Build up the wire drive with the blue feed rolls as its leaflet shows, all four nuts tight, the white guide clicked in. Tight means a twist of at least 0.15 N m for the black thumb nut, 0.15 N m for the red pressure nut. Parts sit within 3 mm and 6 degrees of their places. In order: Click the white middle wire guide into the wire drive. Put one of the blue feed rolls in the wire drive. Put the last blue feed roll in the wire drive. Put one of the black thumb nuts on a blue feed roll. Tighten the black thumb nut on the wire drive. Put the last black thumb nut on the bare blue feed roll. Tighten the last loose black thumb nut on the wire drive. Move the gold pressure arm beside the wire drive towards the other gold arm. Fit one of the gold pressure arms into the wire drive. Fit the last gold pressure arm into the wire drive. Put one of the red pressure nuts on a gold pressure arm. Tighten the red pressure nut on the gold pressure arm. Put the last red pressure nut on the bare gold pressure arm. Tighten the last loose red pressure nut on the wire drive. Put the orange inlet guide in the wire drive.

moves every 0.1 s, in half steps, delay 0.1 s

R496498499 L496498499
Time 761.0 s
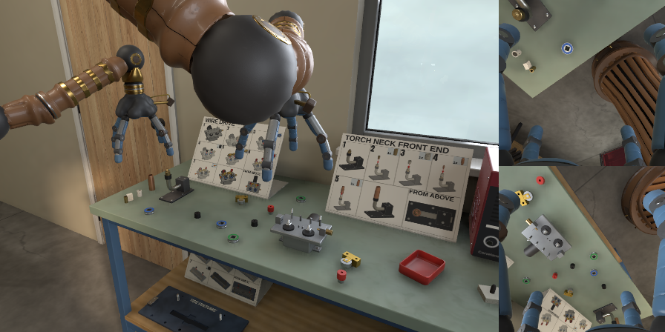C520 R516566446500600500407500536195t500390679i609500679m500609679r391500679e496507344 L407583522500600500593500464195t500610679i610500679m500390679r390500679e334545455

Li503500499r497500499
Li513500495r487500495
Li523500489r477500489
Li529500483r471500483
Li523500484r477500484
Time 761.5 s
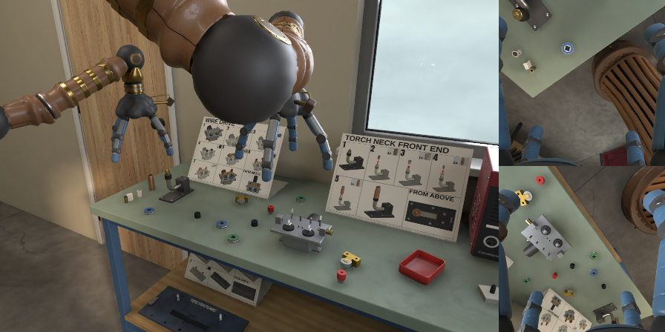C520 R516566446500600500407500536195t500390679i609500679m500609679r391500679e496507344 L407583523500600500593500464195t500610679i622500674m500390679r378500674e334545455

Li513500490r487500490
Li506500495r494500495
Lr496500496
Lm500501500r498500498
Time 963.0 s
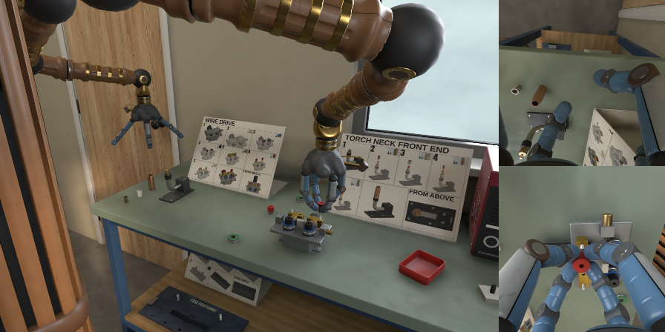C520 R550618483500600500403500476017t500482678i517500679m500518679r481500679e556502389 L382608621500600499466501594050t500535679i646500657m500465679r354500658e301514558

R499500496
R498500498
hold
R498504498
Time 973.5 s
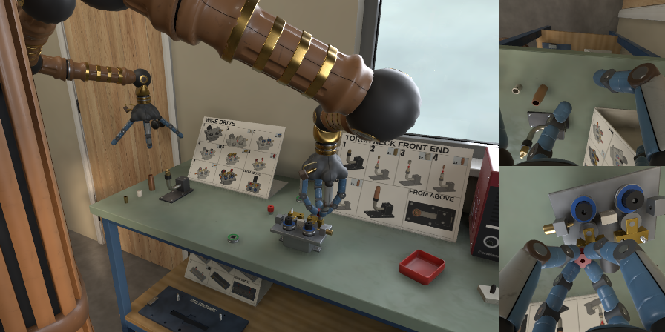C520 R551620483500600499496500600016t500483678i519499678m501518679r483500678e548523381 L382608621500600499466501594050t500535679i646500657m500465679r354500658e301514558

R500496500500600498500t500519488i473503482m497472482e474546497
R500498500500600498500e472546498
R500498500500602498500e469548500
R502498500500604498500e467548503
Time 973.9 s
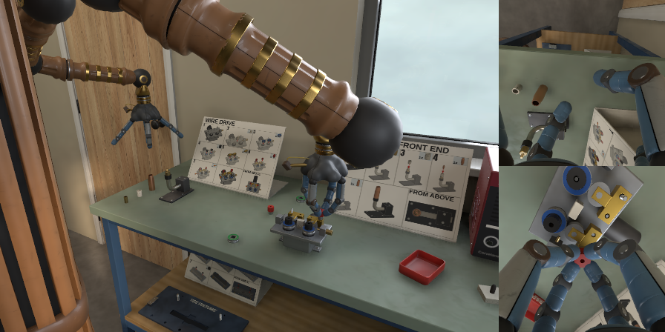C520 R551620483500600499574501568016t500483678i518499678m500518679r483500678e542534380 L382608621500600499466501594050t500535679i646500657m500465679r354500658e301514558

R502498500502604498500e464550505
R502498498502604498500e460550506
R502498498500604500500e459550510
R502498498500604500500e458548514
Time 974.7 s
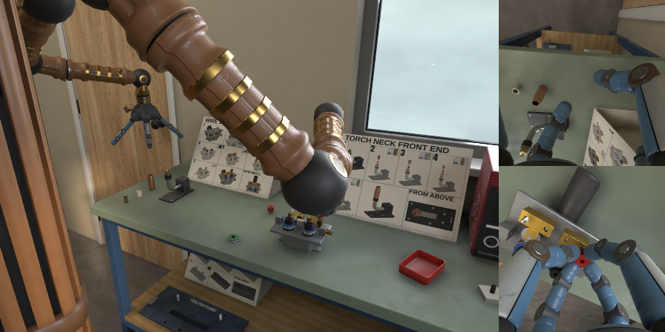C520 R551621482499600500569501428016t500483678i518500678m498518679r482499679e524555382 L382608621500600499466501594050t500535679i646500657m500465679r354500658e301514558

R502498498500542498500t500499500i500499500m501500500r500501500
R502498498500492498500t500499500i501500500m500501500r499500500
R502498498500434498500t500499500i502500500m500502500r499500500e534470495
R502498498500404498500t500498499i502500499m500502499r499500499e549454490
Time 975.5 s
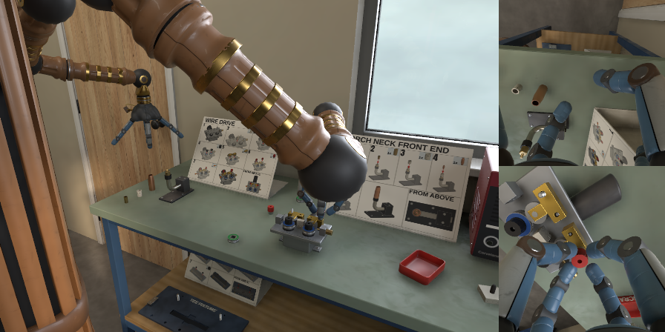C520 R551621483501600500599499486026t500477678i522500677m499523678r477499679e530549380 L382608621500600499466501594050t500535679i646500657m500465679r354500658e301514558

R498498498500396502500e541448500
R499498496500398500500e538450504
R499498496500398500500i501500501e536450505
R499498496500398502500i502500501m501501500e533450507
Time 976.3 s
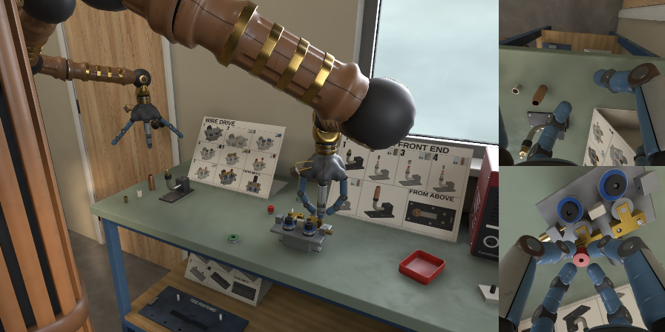C520 R551620483500600500514500599029t500476679i524500679m500524678r476500679e546527381 L382608621500600499466501594050t500535679i646500657m500465679r354500658e301514558

R498498498500400500500e521458517
R498498498500402502500e519460516
R500498498500402502500e517462518
R500498498500404500500e515464517
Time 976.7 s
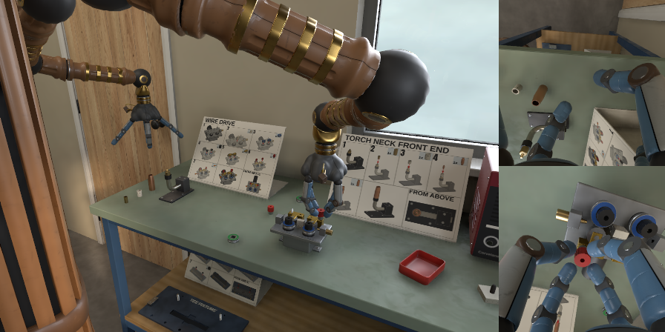C520 R550620483500600499449501586029t500476679i524500679m500524678r476500679e551517384 L382608621500600499466501594050t500535679i646500657m500465679r354500658e301514558

R498498498502404500500e515464517
R499498496500404500500e513466517
R499496496500404500500e510468519
R500496498500404500500e508468520
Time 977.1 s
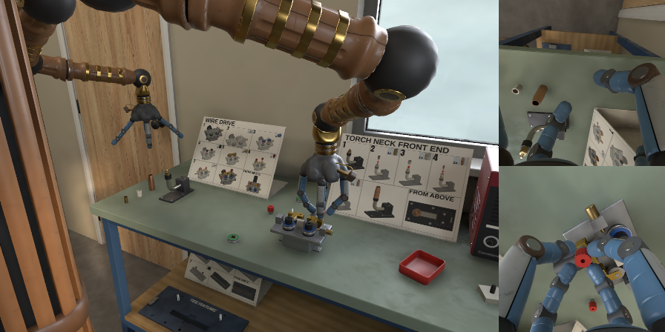C520 R550620483501600499402501519029t500476679i524500679m500524678r476500679e554509387 L382608621500600499466501594050t500535679i646500657m500465679r354500658e301514558

R500498498500404500500e508472520
R500500498500414502500t500505499i496500500m500496500r504500500e507476518
R501500496500440502500t500506499r505500500e505484513
R500498498502466500500t500505500i495500500m500496500
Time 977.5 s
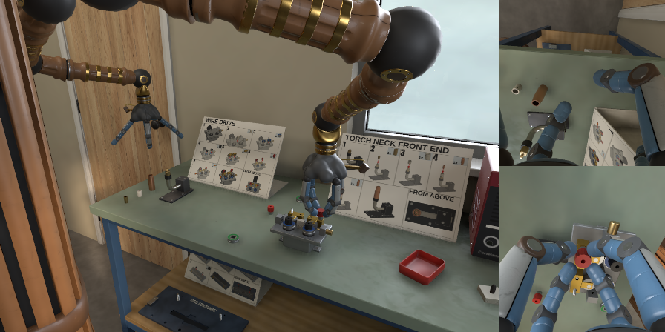C520 R550620483500600499409500458028t500477679i523500679m500524679r477500679e556502390 L382608621500600499466501594050t500535679i646500657m500465679r354500658e301514558

R499498496502486500500t500504500i495500500m501500500r505500500
Rt500504500i500501500m500501500r505500500
Rt500503500i500500499r501500499
Rt500506497i489500495m500489496r511501494
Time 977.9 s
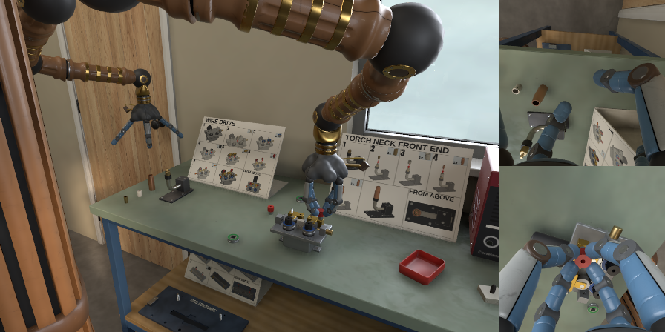C520 R551620483500600500417500444021t500483679i520500680m500523679r481500680e556501390 L382608621500600499466501594050t500535679i646500657m500465679r354500658e301514558

R498500498500516500500t500512492i478500488m500479489r521501487
R499500496500552500500t500515490i475500486m500476486r524500485
R499498496500582500500t500512493i479500488m500480489r521500488e493526494
R498498498500594500500t500513492i478501487m499479488r522500487e491528494
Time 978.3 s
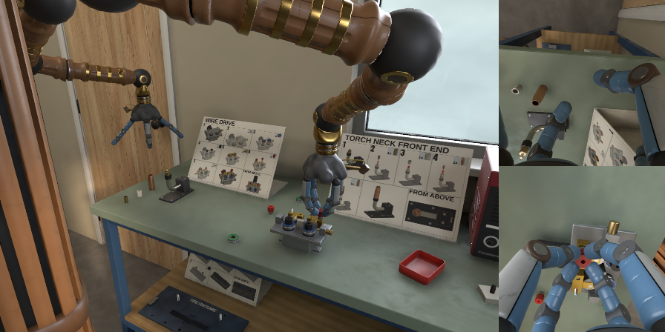C520 R550621483500600500405500468017t500484678i518499679m500520678r482499679e556503389 L382608621500600499466501594050t500535679i646500657m500465679r354500658e301514558

R498498498500596500500t500516490i474501484m499476485r526501484e489530492
R498498498500596500500t500518489i472501482m499473483r528501482e489534492
R498498500500598500500r528501481e487536493
R498498500500600500500e485538493
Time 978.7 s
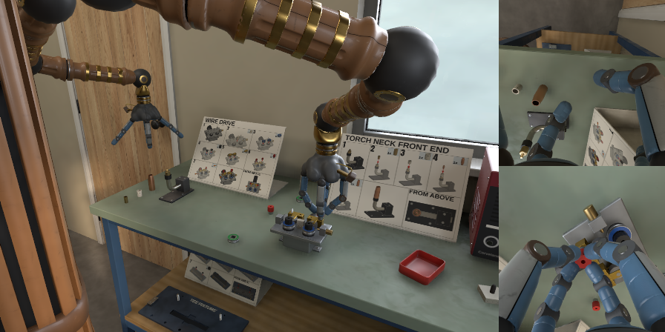C520 R551621483500600500409500541016t500484678i518499679m500520678r483499678e554509386 L382608621500600499466501594050t500535679i646500657m500465679r354500658e301514558

R498498500500598498500e485540493
R498498500500598498500e483542492
R500498500500600500500e481542492
R500498500502600500500e481542494
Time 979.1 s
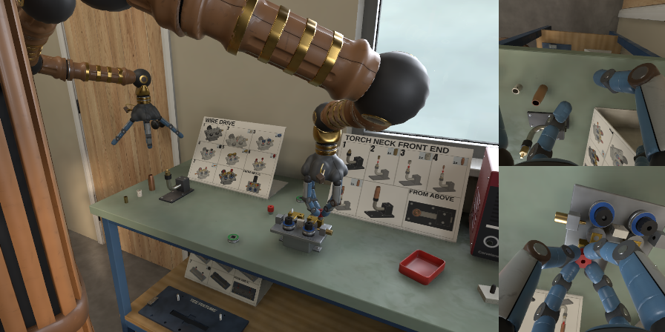C520 R551621483500600499454501589016t500484678i518499679m501520678r483499678e550517383 L382608621500600499466501594050t500535679i646500657m500465679r354500658e301514558

R500498502502598498500e479542494
R500498502500598498500e476544497
R502498502500598500500e476546499
R502500502500600500500e474548499
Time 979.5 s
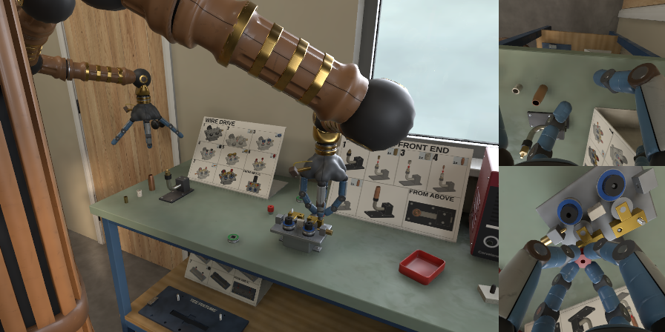C520 R551621483499600499537501593016t500484678i518499679m500519678r483498678e546527381 L382608621500600500466501594050t500535679i646500657m500465679r354500658e301514558

R502500502500602498500e470548498
R502498500500604498500e465548499
R502498500502604498500m499475484r527503482e465550503
R504498501500604498500e462550504
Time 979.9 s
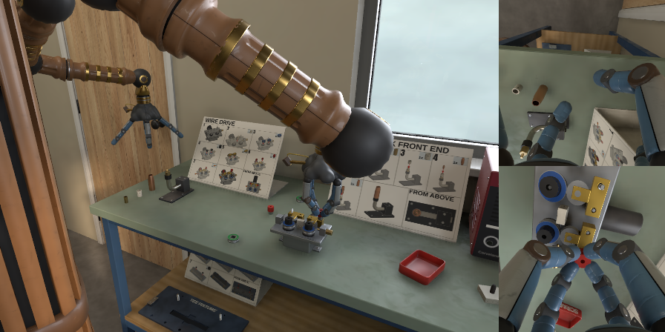C520 R551621483499600500592501539016t500484678i518499678m500519678r483498678e539538380 L382608621500600499466501594050t500535679i646500657m500465679r354500658e301514558

R504498501500604498500e461550510
R504498501500604498500e459548512
R504498499500604498500e458548514
R504498499500598498500e458544516
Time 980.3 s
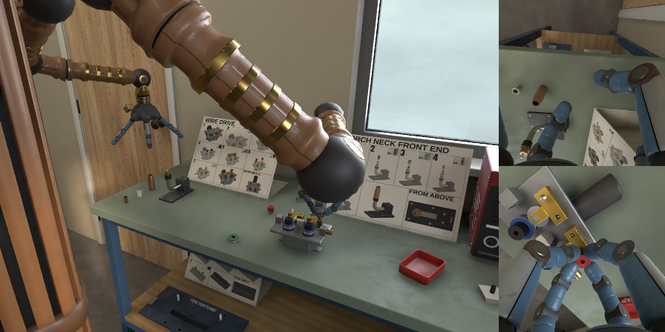C520 R550621483499600500592501461016t500484678i518499678m499519678r482498678e530549380 L382608621500600499466501594050t500535679i646500657m500465679r354500658e301514558

R504498499500586498500e464536517
R504498499498568498500t500510494i484500491m500485492r516502491e472526515
R502498498498548498500t500501499i498500499m500498499r502500499e481518512
R503498496500510498500t500499500i501500500m500501500r499500500e497502505
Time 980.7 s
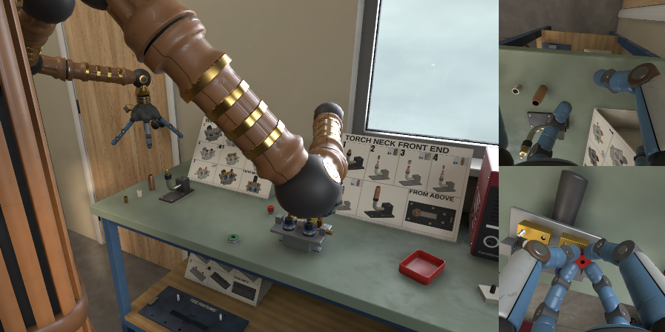C520 R550621483499600500554500416017t500483678i518499678m499520678r482498679e521557383 L382608621500600499466501594050t500535679i646500657m500465679r354500658e301514558

R503500496500452498500t500499500i502500500m500501500r499500500e524478495
R503500496500410498500t500498499m500502499r499500499e543460491
R503498496500398500500i502500499m501502499r499501499e549452490
R501498496500396500500t500497500i503500500m501503500r498501499e549450492
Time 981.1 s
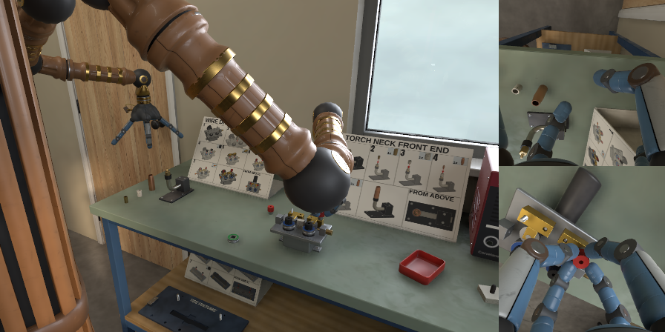C520 R551621483500600500583500444022t500480678i520499679m499522678r479496679e525554382 L382608621500600499466501594050t500535679i646500657m500465679r354500658e301514558

R499498496502396500500t500498500i503500500m500501500r498502499e546450493
R498498498502396502500m500499500e544448497
R498498498500396502500m500499500r499500500e540448502
R498498498500398502500t500499500i501500500e538448506
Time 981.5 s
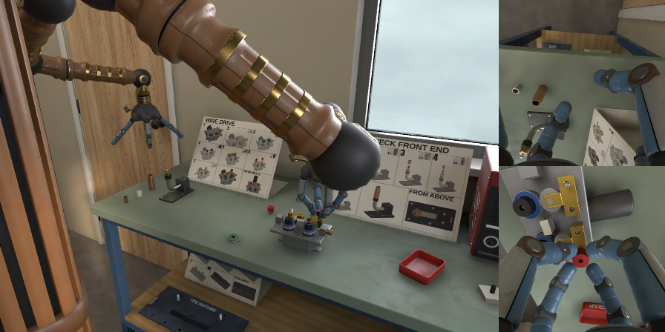C520 R551621483500600500598500519026t500478678i522499678m499523678r477498678e535543379 L382608621500600499466501594050t500535679i646500657m500465679r354500658e301514558

R501498496500398502500m500501501r500501501e536450505
R501498496500398500500e533452507
R498498498502400502500t500499501i501501501r500502501e531452510
R498498498500400502500e528452512
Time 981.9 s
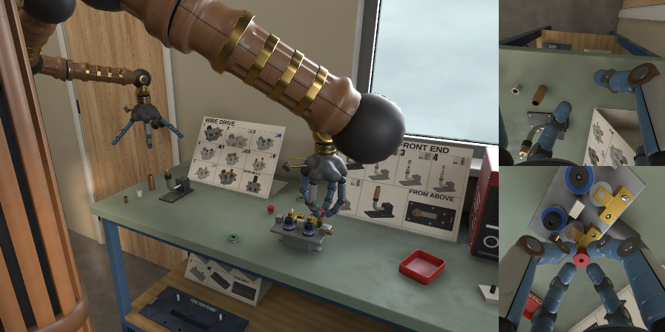C520 R551621483501600500563500577027t500477678i523499678m500523678r476499679e543532380 L382608621500600499466501594050t500535679i646500657m500465679r354500658e301514558

R501498496500398500500m500501500e526454514
R501498496500398500500e524456513
R500496498500400502500e521458515
R498496498500400502500e519460516
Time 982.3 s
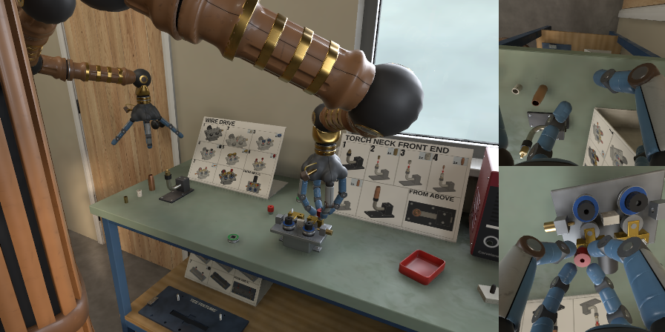C520 R551621483500600500481501598029t500476679i524500679m500524679r476500679e549522382 L382608621500600499466501594050t500535679i646500657m500465679r354500658e301514558

R501498496500402500500e517460516
R500498498502404500500e515462517
R498498498500404502500e512466519
R499498496500404500500e512468519
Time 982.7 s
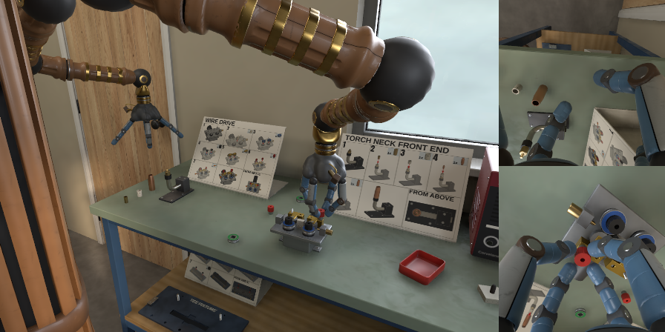C520 R550621483500600500419500558029t500476679i524500679m500524679r476500679e553513385 L382608621500600499466501594050t500535679i646500657m500465679r354500658e301514558

R500498498500404500500e510468519
R500498498500404500500e510468520
R501498496500404500500e508470520
R501500496500408500500t500504499i496500499m500498500r504500499e507476516
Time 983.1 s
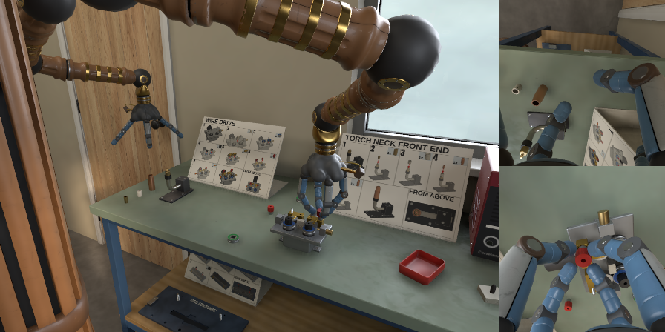C520 R550621483501600499401500487029t500476679i524500679m500524679r476500679e555505389 L382608621500600499466501594050t500535679i646500657m500465679r354500658e301514558

R501498496500432500500t500506499i494500499m500495500r506500499e505482513
R498498498502460502500t500505500r506500500e502490511
R500498498502482500500t500504500i495500500m500495500r505500500e501496506
R499500496500494500500t500504501i500499500m501500500r500500499
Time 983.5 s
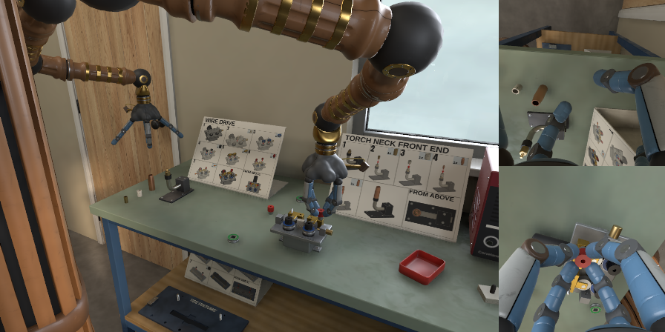C520 R550621483500600500415500447021t500481679i520500679m500522679r480500679e556500391 L382608621500600499466501594050t500535679i646500657m500465679r354500658e301514558

Rt500505500r499500499
Rt500507496i489500494m501488494r513501494
R498500498500508500500t500513490i478501487m500477487r524501487
R499500496500542500500t500519486i470501481m500469480r531500481
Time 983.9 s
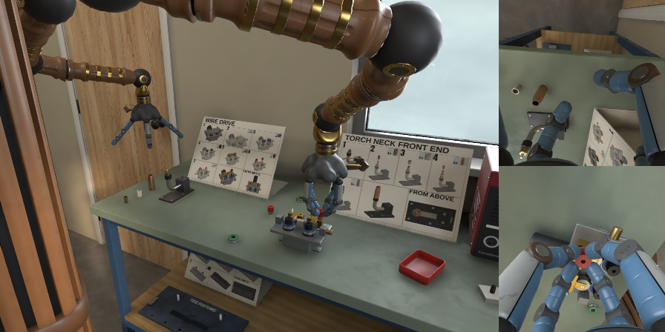C520 R550621483500600500417500445018t500484679i519500679m500521679r482500679e556500391 L382608621500600499466501594050t500535679i646500657m500465679r354500658e301514558

R501498496500578500500t500518488i471501482m499470482
R501498496500592500500m499471482r528501482e492528490
R500498498500594500500e491528492
R500498498500596498500e489532492
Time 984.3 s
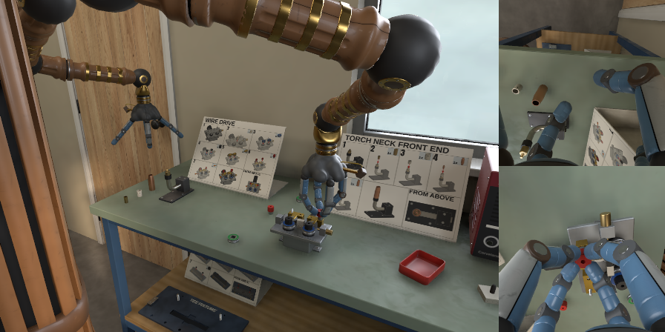C520 R551621483500600499400500499016t500484678i518500678m500520679r483499678e555505389 L382608621500600499466501594050t500535679i646500657m500465679r354500658e301514558

R498500498500598498500e488534489
R498500500500598500500e488536491
R498498500500598500500e486538491
R498500500500598500500e484540490
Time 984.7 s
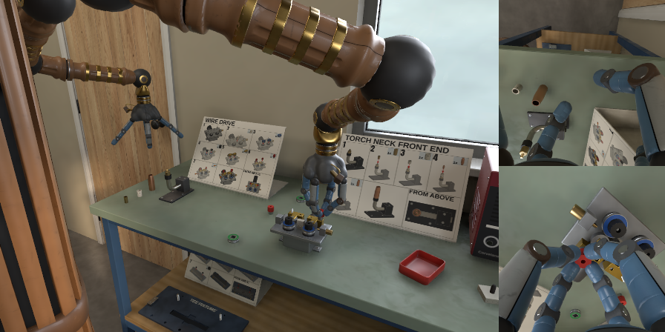C520 R551621483500600499427500568016t500484678i518499678m501519678r483499678e553512385 L382608621500600499466501594050t500535679i646500657m500465679r354500658e301514558

R500500500500598498500e483540492
R500498500500600498500i472503482m498472483e481542494
R500498500500600500500e479542494
R500500500502598500500e478544496
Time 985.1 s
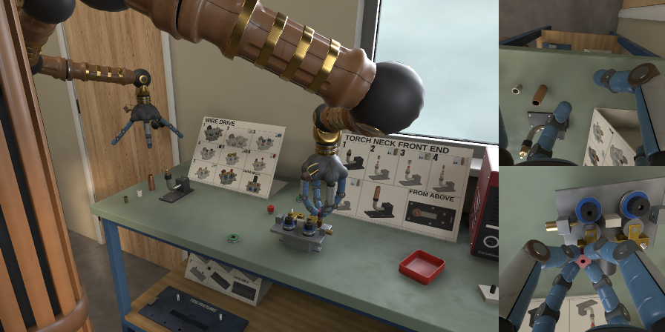C520 R551621483500600499495501600016t500484678i518499678m500519678r483499678e549521382 L382608621500600499466501594050t500535679i646500657m500465679r354500658e301514558

R502500502500598498500e476544497
R502498502500600498500e474546499
R502500500500602498500e472546498
R502500500500602498500i472504482m498474483e469548500
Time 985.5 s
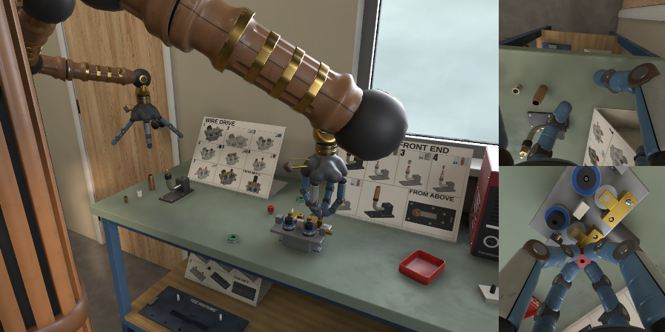C520 R551621483500600499558501582016t500483678i518499678m500518678r483499678e543531380 L382608621500600500466501594050t500535679i646500657m500465679r354500658e301514558

R502498500500602498500e465550503
R502498500502604498500e462550504
R504500501502604498500e462550506
R504498501500604498500e461550510
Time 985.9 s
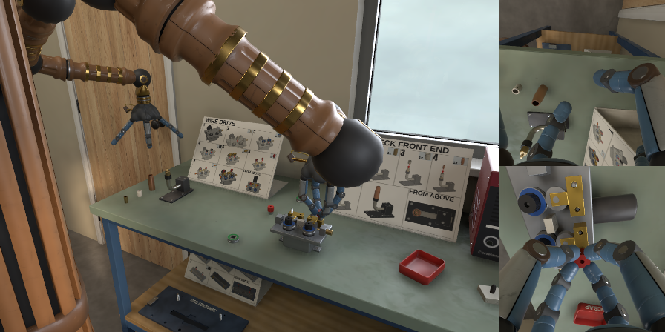C520 R551621483499600500600501506016t500483678i517500678m498518678r482498679e536542380 L382608621500600499466501594050t500535679i646500657m500465679r354500658e301514558

R504498501500604498500t500519488i473501483m502474484e458548514
R502500498500602498500e458546514
R502500498500590498500e462540515
R500500498500574498500t500514492i481500489m502481489r521503488e467532513
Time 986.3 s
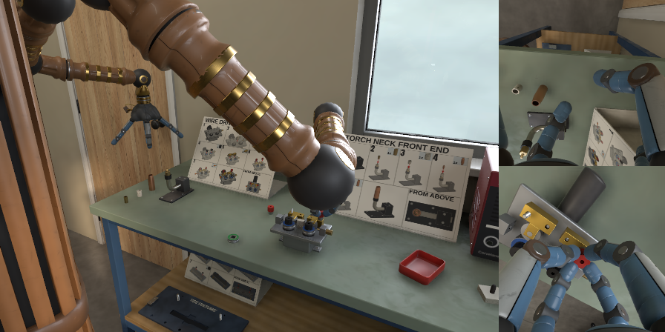C520 R551621483499600500575500434016t500483678i517501678m498519678r482498679e526553381 L382608621500600499466501594050t500535679i646500657m500465679r354500658e301514558

R500500498500552498500t500504498i494500497m500494497r506501497e475522511
R500500498500524498500t500499500i501500500m499500500r499500500
R500500498500470498500t500498500m500501500r499500500
R500500498500420498500i501500499m500501499r499500499e540462492
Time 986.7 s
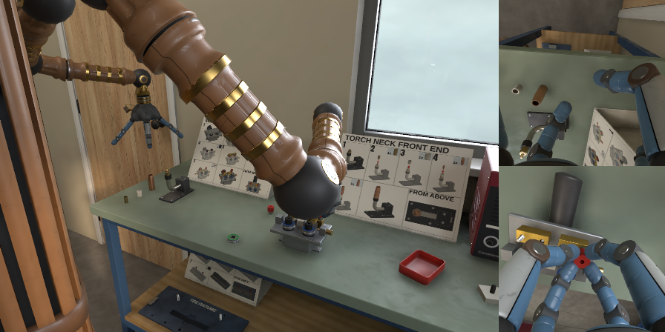C520 R551621483500600500553500415019t500482678i519501679m497520679r480498679e521558383 L382608621500600499466501594050t500535679i646500657m500465679r354500658e301514558

R501500496500400500500t500498499i502500499m501502499r498500499e551450488
R501498496500396502500t500496500i504500500m501503500r497500500e549450492
R501498496500396502500m500503500r497501500e546450495
R498498498502396502500t500498500i502500500m500501500e544448497
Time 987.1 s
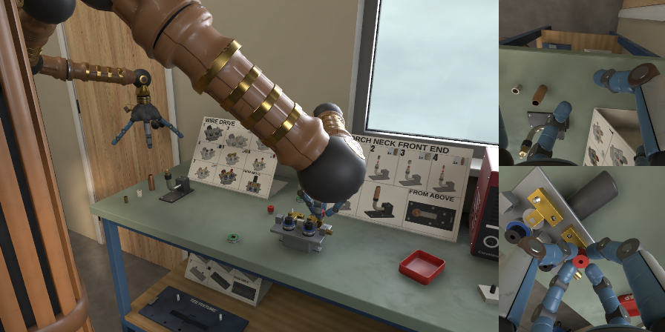C520 R551621483500600500597500474025t500478678i521501678m498523678r477497679e530549380 L382608621500600499466501594050t500535679i646500657m500465679r354500658e301514558

R498498498502398502500i501499500m501500500r499501500e539448500
R500498498502398500500t500499500m502500500r500501500e536450503
R500498498500398500500t500499501i501499501r500502500e536450505
R501498496500400502500i501500501e535452509
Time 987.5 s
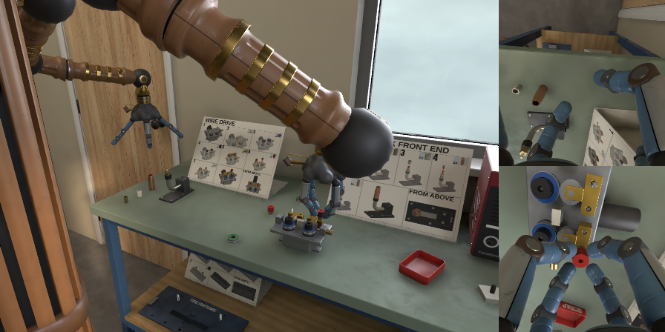C520 R551621483500600500591500542027t500477678i523500678m498524678r476498679e539538380 L382608621500600499466501594050t500535679i646500657m500465679r354500658e301514558

R500496498500400502500i501500501e531452510
R498498498500398502500m501501500e528452512
R498498498500398502500e526454514
R501498496500400500500e521458515
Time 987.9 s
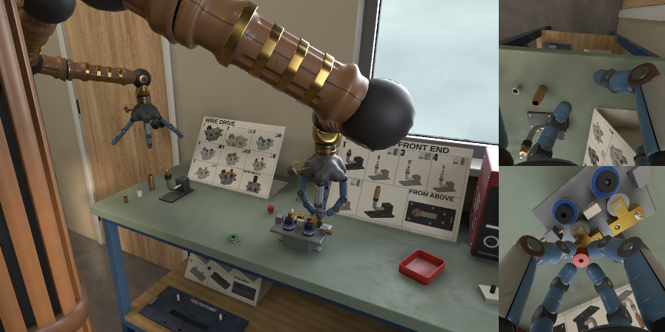C520 R551621483500600500534500594028t500476679i524500679m499524678r476500679e546527381 L382608621500600499466501594050t500535679i646500657m500465679r354500658e301514558

R500498498502402500500e520458514
R498500498502404502500e519460516
R501500496500404500500e517462518
R501498496500404500500e515464517
